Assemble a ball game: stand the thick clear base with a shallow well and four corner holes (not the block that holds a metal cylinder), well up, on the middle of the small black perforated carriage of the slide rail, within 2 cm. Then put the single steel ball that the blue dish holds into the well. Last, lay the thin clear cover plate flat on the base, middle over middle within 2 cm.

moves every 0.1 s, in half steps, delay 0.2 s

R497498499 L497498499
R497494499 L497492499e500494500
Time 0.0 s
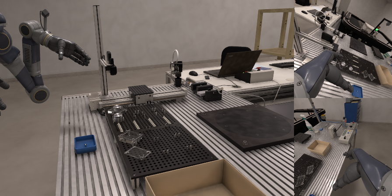C520 R420540376554577534537514408096t515488623i521606624m504606625r487607622l472604602e358541443 L426541497549552430426482435096t515512623i521394624m504394625r487393622l472396602e365584531

R497480499e500480500 L497478499e499480498
R497466499e500466500 L497464499e499468498
R496460500e500462500 L496460500e498464496
R496466500e500468500 L496466500e498470496
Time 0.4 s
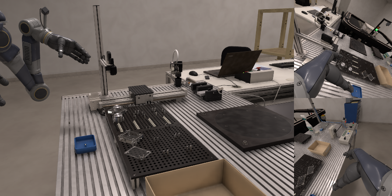C520 R420537376554577534537514408096t515488623i521606624m504606625r487607622l472604602e359539443 L426538497549552430426482435096t515512623i521394624m504394625r487393622l472396602e365582531

R497482499e500482500 L496482497e499484498
hold
hold
hold
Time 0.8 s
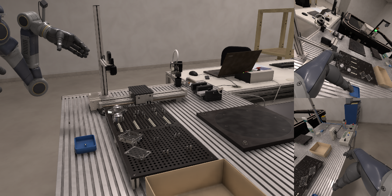C520 R420532376554577534537514408096t515488623i521606624m504606625r487607622l472604602e358532443 L425532497549552430427481435096t515512623i521394624m504394625r487393622l472396602e365576530

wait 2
Lm500503500
Li498500500m500520498r500513502l500503502
Li496500500m500547483r501546492l502524507
Li495500500m502555459r502561468l506556494
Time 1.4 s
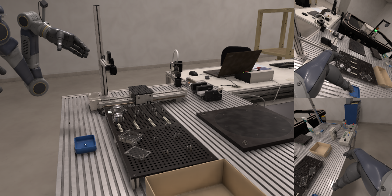C520 R420532376554577534537514408096t515488623i521606624m504606625r487607622l472604602e358532443 L425532497549552430427482435096t515512623i521394624m504394625r487393622l472396602e365576531

Lm502539454r502549450l507561465
Li498500500m502515468r502521458l504538454
Ll501509465
Lm500501496l500499488
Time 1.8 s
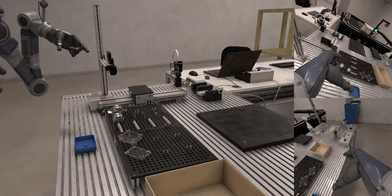C520 R420532376554577534537514408096t515488623i521606624m504606625r487607622l472604602e358532443 L426532497549552430427482435073t515512623i516395624m506453588r489456591l477452596e365576531

Lt500499500i500502500r500500494l501499495
L503504494502504499500t500490501i500510501m500500499
L515510485504510498500t500491501
L528520472508518498500t500492501i500508501
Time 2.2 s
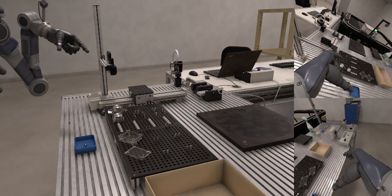C520 R420532376554577534537514408096t515488623i521606624m504606625r487607622l472604602e358532443 L426532497549552430427482435071t515512623i516395624m506457575r490460569l479462562e365576531

L540530461510526497500
L548538454512530496500t500493501i500508501m500500499r500499499l500499499
L552540450513532495500t500499500i500501500m500500501r500499500l500499500
L553540447512532493500t500499500m500500501
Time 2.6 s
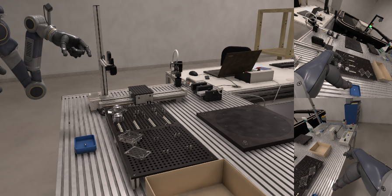C520 R420532376554577534537514408096t515488623i521606624m504606625r487607622l472604602e358532443 L432537491540555427418486445056t515502624i516406625m506456574r490460566l479461560e365579525

L553540447512532493500e510498497
L552540450513534495500l500501500
L552540450513534495500m500500499
L553538447512532493500
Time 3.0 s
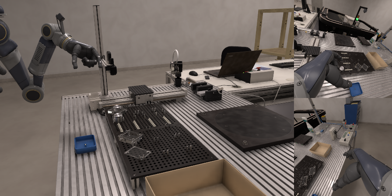C520 R420532376554577534537514408096t515488623i521606624m504606625r487607622l472604602e358532443 L445548478520563425405494469052t515500625i516408625m506456575r490459566l479460560e367579523

L555538446512532493500
L553540447513534495500
L554540449513532495500
L554538449512532493500e557466506
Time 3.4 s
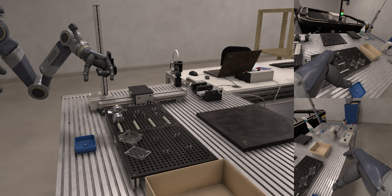C520 R420532376554577534537514408096t515488623i521606624m504606625r487607622l472604602e358532443 L456556468505569427400499491053t515500625i516407625m506456574r490459566l478461560e374576524

L553538447512532493500e562462501
L553538447512532493500
L554538444513534495500
L555538446513532495500
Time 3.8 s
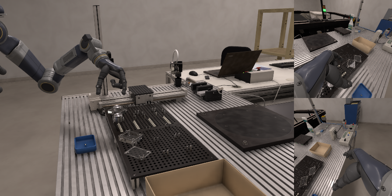C520 R420532376554577534537514408096t515488623i521606624m504606625r487607622l472604602e358532443 L467566457490576436402501517053t515500625i516407625m506456574r490459566l478461560e387569525

L553536447512532493500
L552536448511532494500
L548534450511530494500
L537524460509522495500
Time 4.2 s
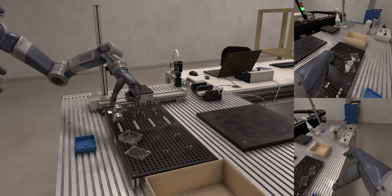C520 R420532376554577534537514408096t515488623i521606624m504606625r487607622l472604602e358532443 L479576445477582448410501543053t515500625i516407625m506456574r490459566l478461560e402559518

L523514472507514496500
L512504484503508496500
hold
hold
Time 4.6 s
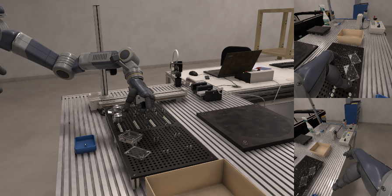C520 R420532376554577534537514408096t515488623i521606624m504606625r487607622l472604602e358532443 L488583436470586459419500558053t515500625i516407625m506456574r490459566l478461560e413550506

hold
hold
hold
hold
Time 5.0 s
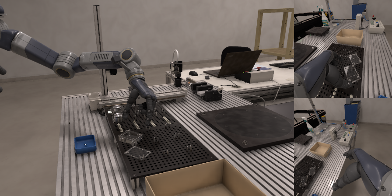C520 R420531376554577534537514408096t515488623i521606624m504606625r487607622l472604602e358532443 L489583436471586459419500559053t515500625i516407625m506456574r490459566l478461560e413549505

L495496498
hold
hold
L490512494
L484528488
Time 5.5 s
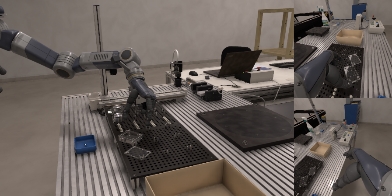C520 R420532376554577534537514408096t515488623i521606624m504606625r487607622l472604602e358532443 L489582436471587459419501559053t515500625i516407625m506456574r490459566l478461560e413549505

L479538482
L478542480e491518496
L482538483
L487526489
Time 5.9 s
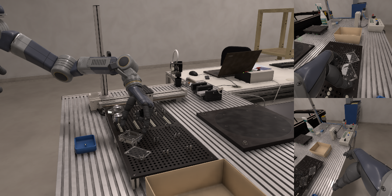C520 R420532376554577534537514408096t515488623i521606624m504606625r487607622l472604602e358532443 L485589433470586459419500559053t515500625i516407625m506456574r490459566l478461560e411552504

L492510493
hold
L497498499
hold
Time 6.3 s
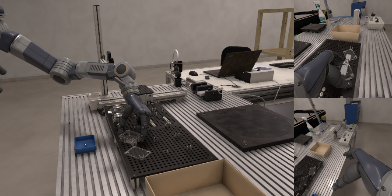C520 R420532376554577534537514408096t515488623i521606624m504606625r487607622l472604602e358532443 L484594431471586459419500559053t515500625i516407625m506456574r490459566l478461560e409555504

Lt500497500i500504500
Li500505500
Lt500496500i500505500
Lt500497500i500505500
Lt500496500i500505500
Li500505500
Lt500497500i500505500
Lt500499500i500502500
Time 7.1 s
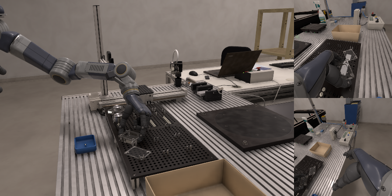C520 R420532376554577534537514408096t515488623i521606624m504606625r487607622l472604602e358532443 L484594431471586459419501559044t515495625i516415625m506456574r490459566l478461560e410555504

Lt500492500i500508500m500500498r500500498l501499499
Lt501485500i501515499m500500497r500500497l501500497
Lt501482499i501517498m500500497l501500497
Lt500481499i501518498m500500497r500500497l501500497
Lm500500497r500500497l501499497
Lm500500497
Lm500500497r500500497l500500498
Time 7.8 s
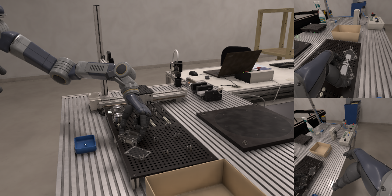C520 R420532376554577534537514408096t515488623i521606624m504606625r487607622l472604602e358532443 L484594431471586459419501559040t515493625i515418625m506456570r490460563l479461556e410555504

L497496499m500500497l500500498
L497482499
L496464500500498500500m500500497r500499498l500499498
L497452504500490500500
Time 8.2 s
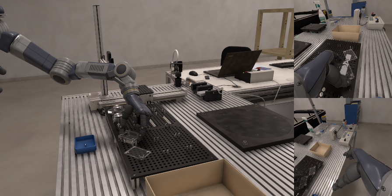C520 R420532376554577534537514408096t515488623i521606624m504606625r487607622l472604602e358532443 L484594431471586459419500559040t515493625i515418625m506456567r490460559l479460553e410555504

L498448505500480500500
L500454513500472500500t502482499m500499499r500499498l500499499
L502462521500466500500
L504472529500464500500
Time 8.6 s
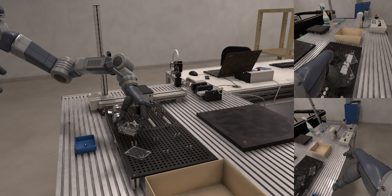C520 R420532376554577534537514408096t515488623i521606624m504606625r487607622l472604602e358532443 L484585431474586457415500552040t514493625i515418625m506456564r490459557l479459552e409555507

L506480537500464500500r499499499e485506528
L510486544500464500500
L512490548500464500500
L513492550501464502500
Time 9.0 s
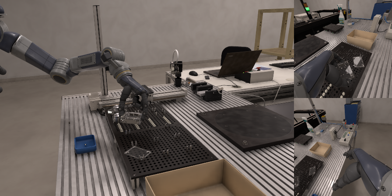C520 R420531376554577534537514408096t515488623i521606624m504606625r487607622l472604602e358532443 L486579438486586451404500528041t515493625i515418625m506455563r490458556l478459551e406557514

L513492550501464502500
L513492550502464499500
L511492551502462499500
L511492551500462500500
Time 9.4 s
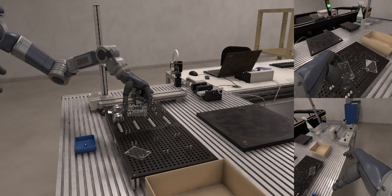C520 R420532376554577534537514408096t515488623i521606624m504606625r487607622l472604602e358532443 L490577449500586450400500500041t515493625i515418625m506455563r490457556l478458551e402559517

L512494548500464500500e497502506
L512494548502464499500
L510492549502464499500
L508492550500464500500
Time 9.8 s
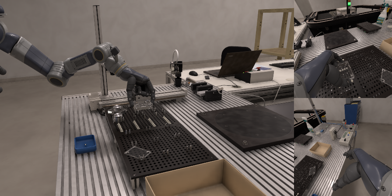C520 R420532376554577534537514408096t515488623i521606624m504606625r487607622l472604602e358532443 L494576461515586452404500471041t515493625i515418625m506455563r490457556l478458551e399561519

L506494549500464500500
L503494548500464500500
L503494548500464500500
L503496548503462501500e506494499
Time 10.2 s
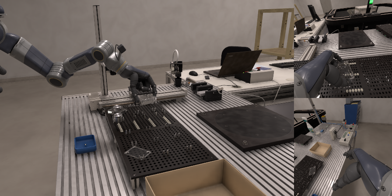C520 R420532376554577534537514408096t515488623i521606624m504606625r487607622l472604602e358532443 L497575472528586458416500445041t515493625i515418625m506455563r490457556l478458551e399562519

L500496547503462501500e508492498
L498496548500464500500t500482498e507494496
L497496549500464500500
L495496550502464499500
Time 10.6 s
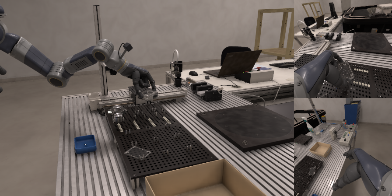C520 R420532376554577534537514408096t515488623i521606624m504606625r487607622l472604602e358532443 L499575484538587468435500424041t515493625i515418625m506455563r490457556l478458551e399562518

L494496548502464499500
L493496547500462500500
L491496548500462500500
L490498549501464502500
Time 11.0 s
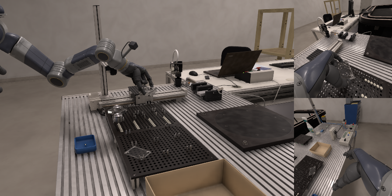C520 R420532376554577534537514408096t515488623i521606624m504606625r487607622l472604602e358532443 L498574496546586480459500409041t514493624i515418625m506455563r490457556l478458551e400561517

L488498550501464502500e512486498
L485498549500464500500e512486501
L485498549502464499500
L483500550502462499500
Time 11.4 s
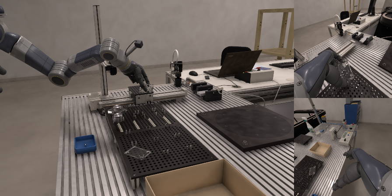C520 R420532376554577534537514408096t515488623i521606624m504606625r487607622l472604602e358532443 L497574507549587493487500401041t514493624i515418625m506455563r490457556l478458551e402560516

L482500548500462500500
L482498548500464500500
L485498549500464500500
L485498549500464500500
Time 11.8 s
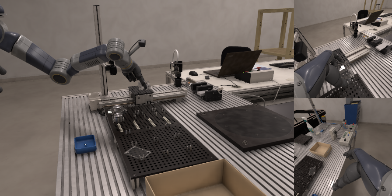C520 R420532376554577534537514408096t515488623i521606624m504606625r487607622l472604602e358532443 L494575519550587508516500401041t514493624i515418625m506455563r490457556l478458551e404558516

L482498548500464500500
L483500550501462502500
L484502547501464502500
L487508539502468499500
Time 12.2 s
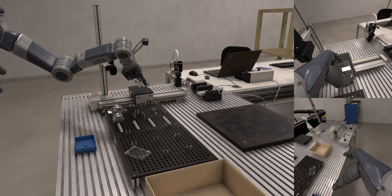C520 R420532376554577534537514408096t515488623i521606624m504606625r487607622l472604602e358532443 L491575531545587521542500409041t514493624i515418625m506455563r490457556l478458551e407554515

L489516531502472499500
L491524521500484500500
L493528513
L494526506
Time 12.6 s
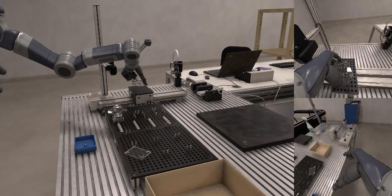C520 R420532376554577534537514408096t515488623i521606624m504606625r487607622l472604602e358532443 L488578540538587532564501423041t514493624i515418625m506455563r490457556l478458551e411550513

L496518500t502482499
L497508499
hold
hold
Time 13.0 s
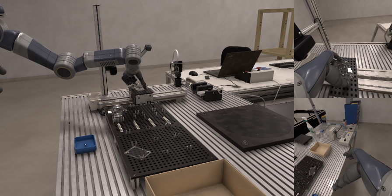C520 R420532376554577534537514408096t515488623i521606624m504606625r487607622l472604602e358532443 L488584542538587533565500424041t514493624i515418625m506455563r490457556l478458551e410551513

L497498499
Lt501486500i501511500
Lt500497502i500498502m500500503r500500501
Lt500508501i500488501m500501507r500501502l500501501
Lt500514500i500479498m500501509r500501505l501502505
L497500499t500518497i500481496m500501508r500502508l500501505
